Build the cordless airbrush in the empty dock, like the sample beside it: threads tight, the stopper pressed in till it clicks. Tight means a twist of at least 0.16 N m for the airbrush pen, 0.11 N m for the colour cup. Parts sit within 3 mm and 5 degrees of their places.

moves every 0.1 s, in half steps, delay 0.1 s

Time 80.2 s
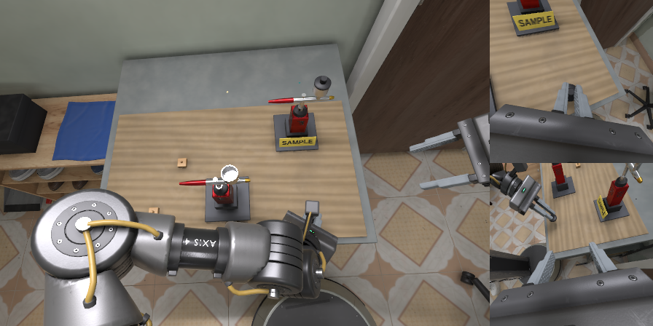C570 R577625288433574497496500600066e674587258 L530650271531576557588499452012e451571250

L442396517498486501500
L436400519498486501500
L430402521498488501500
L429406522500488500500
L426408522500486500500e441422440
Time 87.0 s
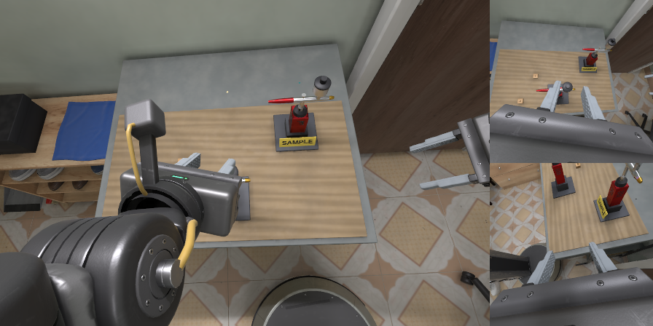C570 R577625288433574497496500600066e674587257 L485584277512577563598501481039e422520211

done
